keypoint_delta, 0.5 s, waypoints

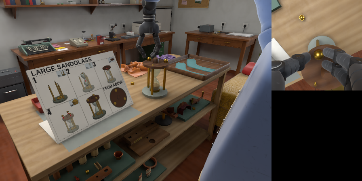R 71 266 1013, 1 100 0, 99 0 17, 25, tips 0 -24 177, 15 23 178, -15 23 178. Base. Camera 493, 0 44 90, 100 1 0

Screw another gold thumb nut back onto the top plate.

R504502498527500471473500529t500500500i500500500m500500500 B500500500
